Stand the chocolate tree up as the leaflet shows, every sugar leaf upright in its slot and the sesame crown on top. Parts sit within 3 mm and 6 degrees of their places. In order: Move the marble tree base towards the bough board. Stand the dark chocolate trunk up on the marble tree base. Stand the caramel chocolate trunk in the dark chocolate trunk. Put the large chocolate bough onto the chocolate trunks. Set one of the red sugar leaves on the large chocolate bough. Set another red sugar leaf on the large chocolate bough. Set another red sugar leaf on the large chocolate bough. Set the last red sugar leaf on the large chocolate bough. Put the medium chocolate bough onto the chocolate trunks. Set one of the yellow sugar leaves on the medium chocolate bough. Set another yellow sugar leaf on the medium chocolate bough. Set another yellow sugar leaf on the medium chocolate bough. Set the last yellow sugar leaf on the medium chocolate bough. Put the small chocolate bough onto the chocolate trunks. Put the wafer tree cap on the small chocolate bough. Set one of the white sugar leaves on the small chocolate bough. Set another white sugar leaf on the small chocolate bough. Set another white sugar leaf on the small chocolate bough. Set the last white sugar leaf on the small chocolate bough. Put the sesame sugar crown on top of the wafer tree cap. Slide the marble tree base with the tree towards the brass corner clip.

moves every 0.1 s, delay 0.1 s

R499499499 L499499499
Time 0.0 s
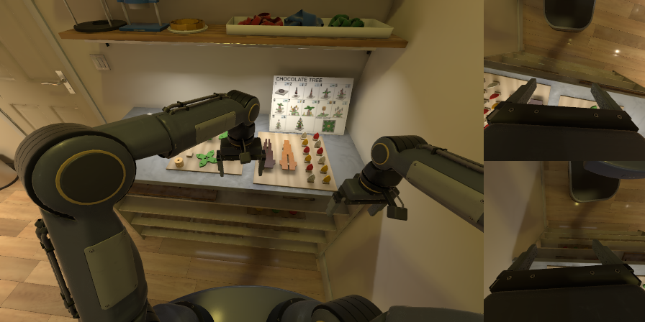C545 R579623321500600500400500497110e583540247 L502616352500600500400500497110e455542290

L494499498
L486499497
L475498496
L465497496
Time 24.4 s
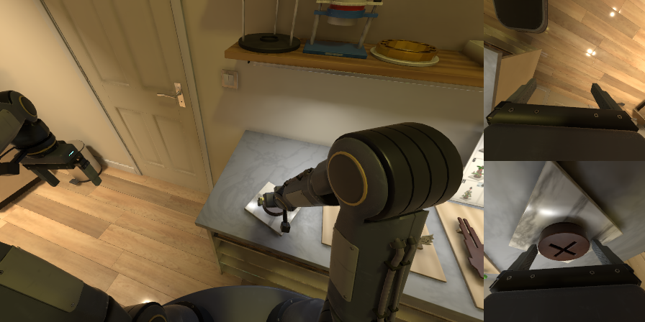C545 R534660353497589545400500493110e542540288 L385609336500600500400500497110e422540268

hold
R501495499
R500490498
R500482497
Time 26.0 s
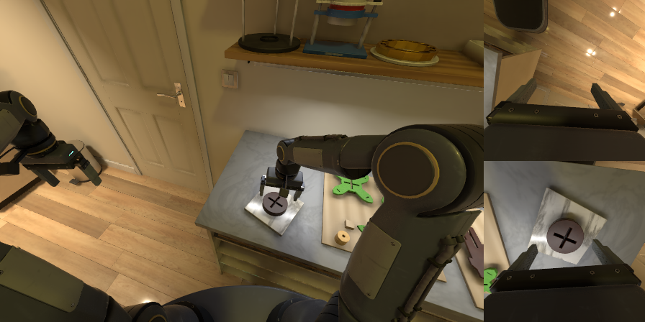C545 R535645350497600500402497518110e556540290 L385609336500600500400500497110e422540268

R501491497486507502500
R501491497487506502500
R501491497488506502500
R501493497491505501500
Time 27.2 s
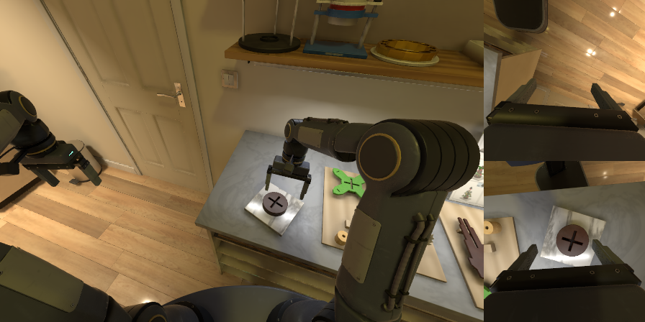C545 R543638349492596475405500531110e558543296 L385609336500600500400500497110e422540268

R543487499499500500500
R546486498498500500500
R545487498498500501500
R545487499
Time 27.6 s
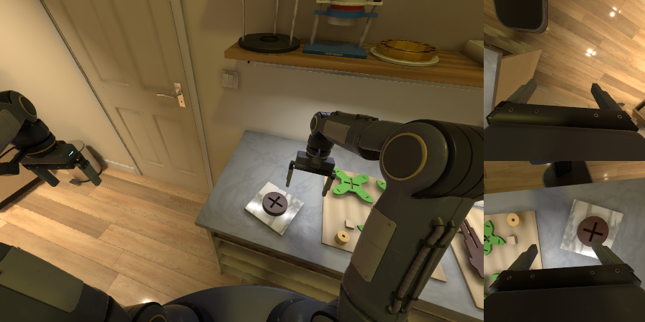C545 R561633349491596473405500531110e565543294 L385609336500600500400500497110e422540268

R544487500499500500500
R543486500498500500500
R532489500
R520493500
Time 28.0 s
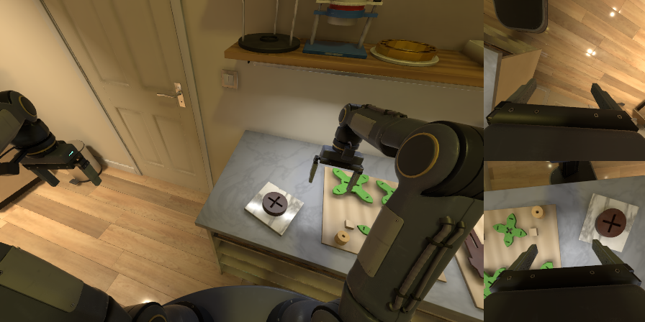C545 R578627349490595471405500531110e570544294 L385609336500600500400500497110e422540268

R509496500
R503499499
hold
hold
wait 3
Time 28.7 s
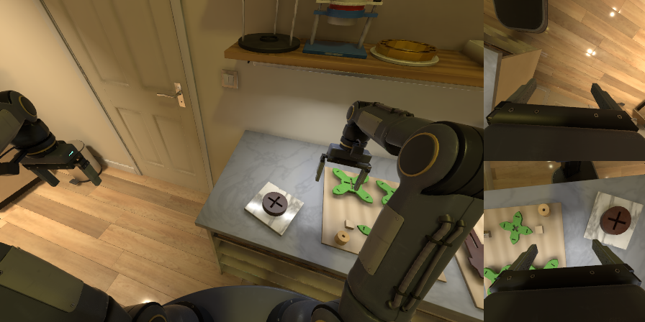C545 R581627350490595471405500531110e570545294 L385609336500600500400500497110e422540268

R499499499
hold
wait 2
B499498500
B498493500
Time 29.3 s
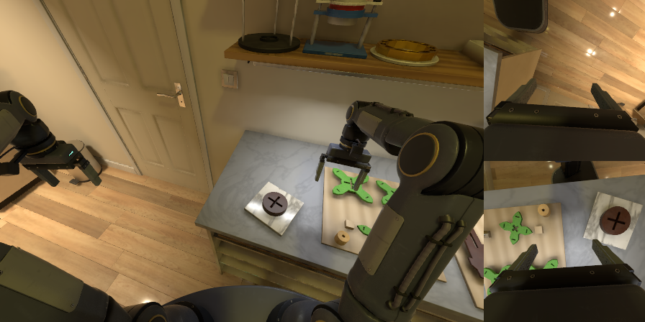C545 R580627350490595471405500531110e570545294 L385609336500600500400500497110e422540268

B495484500
B492475500
B489468500
B487460500
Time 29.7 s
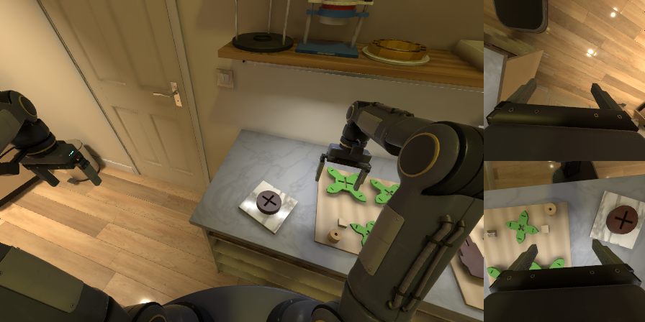C545 R581627349490595471405500531110e571544294 L385609336500600500400500497110e423540268

B485453500
B483447500
B481442500
B480439500
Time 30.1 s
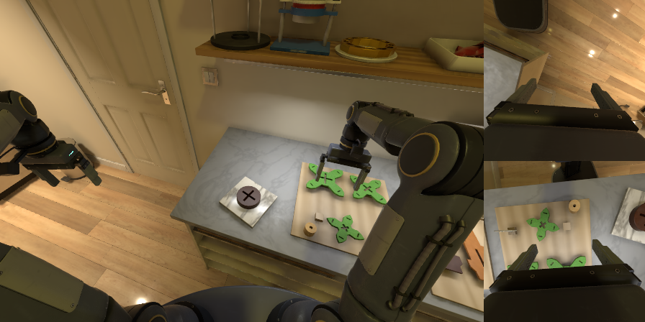C545 R580627349490595471405500531110e571544294 L385609336500600500400500497110e423540268

B479436500
B478434500
B478431500
B478433500
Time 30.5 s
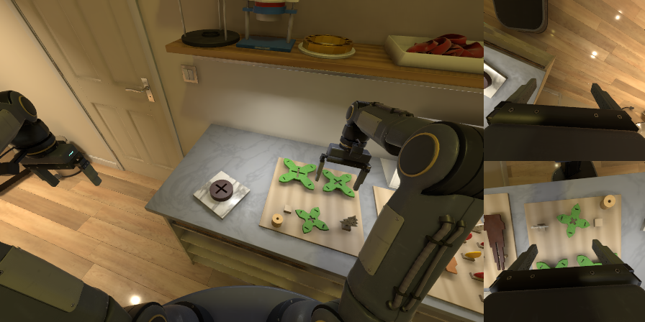C545 R580627350490595471405500531110e570545295 L385609336500600500400500497110e422540268

B478433501
B479436500
B481439500
B482444500
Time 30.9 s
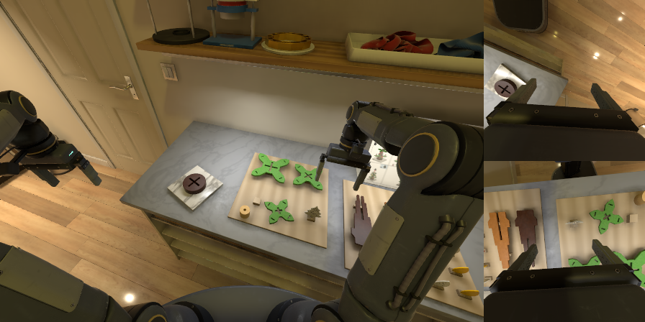C545 R580627350490595471405500531110e570545295 L385609336500600500400500497110e422540268

B483449500
B485454500
B488461500
B490469500
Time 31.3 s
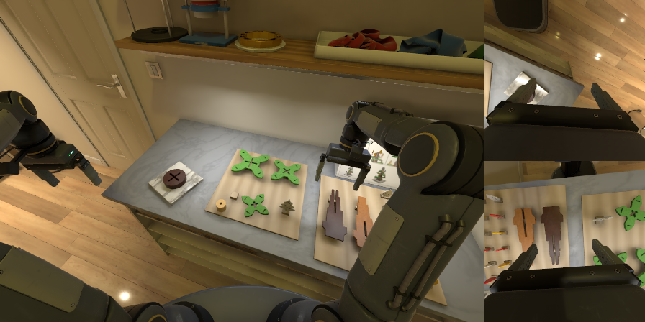C545 R580627350490595471405500531110e568545295 L384609336500600500400500497110e419540269

B492477500
B495485500
R499499499
hold
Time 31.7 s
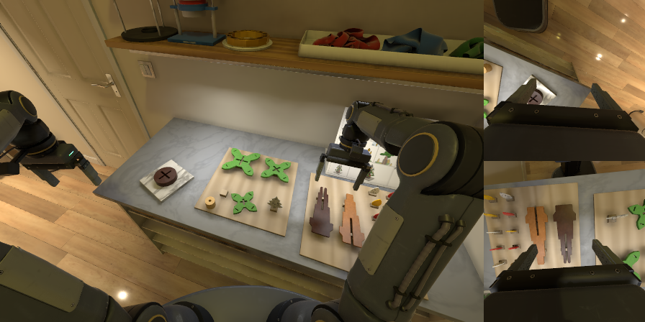C545 R580627350490595471405500531110e569545295 L384609336499600500400499497110e421540268

hold
hold
hold
hold
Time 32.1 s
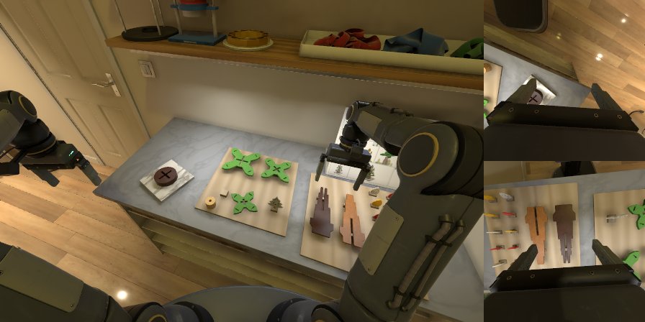C545 R580627350490595471405500531110e570545295 L385609336500600500400500497110e422540268

hold
R499506497500500500468
R498514495
R498524494500501500500
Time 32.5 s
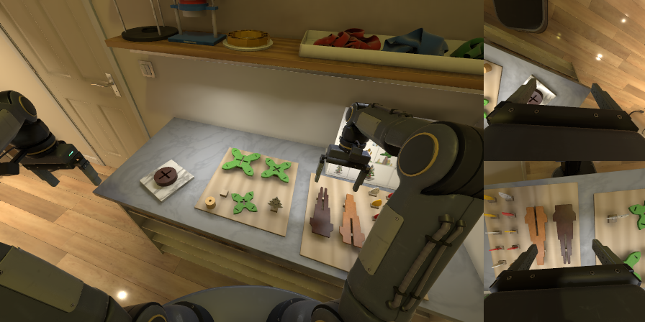C545 R580629349490595470405500531110e570545295 L385609336500600500400500497110e422540268

R498531493
R497534491
R497536491500501500500
R497535492
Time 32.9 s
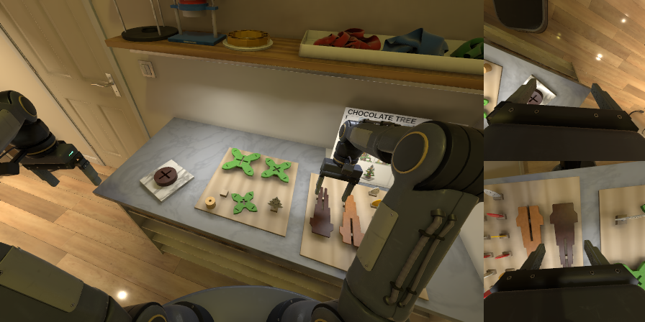C545 R579644346490595470405500532078e570547298 L385609336500600500400500497110e422540268

R497534492
R498525494
R499515496
R499506498500501500500
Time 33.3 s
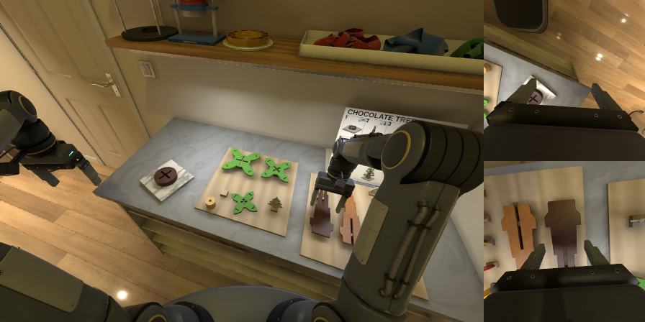C545 R578655344490595470406500533078e570549302 L385609336500600500400500497110e422540268

hold
hold
R501500499
hold
R500502498
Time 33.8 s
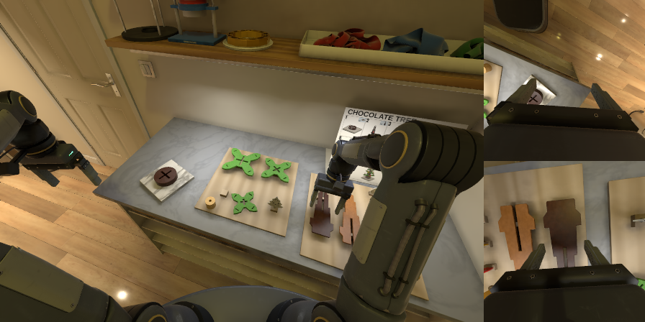C545 R578656343490595470406500534078e570549303 L385609336500600500400500497110e422540268

R499503497
R499504497
R500505497
R500506497
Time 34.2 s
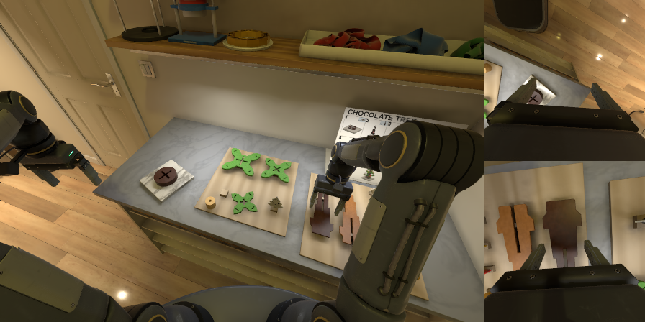C545 R577657343490595470406500534078e570550303 L385609336500600500400500497110e422540268

R500505497
R500505498
R500505498501499500500
R500505498
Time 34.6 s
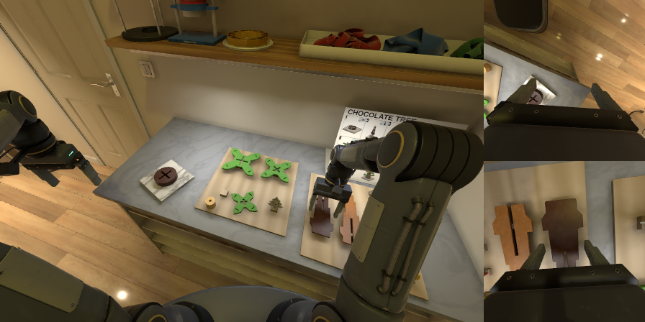C545 R577660342490595470406500533078e570550304 L385609336500600500400500497110e422540268

R500504497
R499505497
R499505497
R500504498
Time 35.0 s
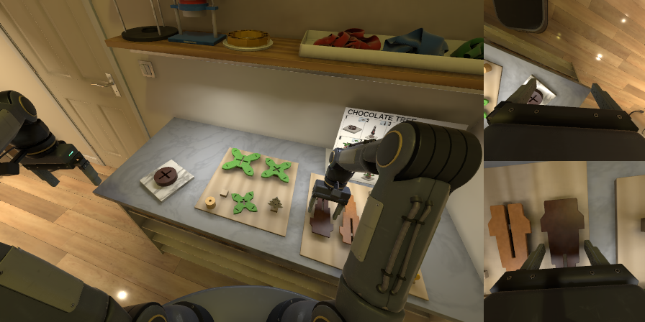C545 R577662341490595471405500533078e570551304 L385609336500600500400500497110e422540268

R500503498
hold
hold
R501499499500500500495
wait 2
R500500500
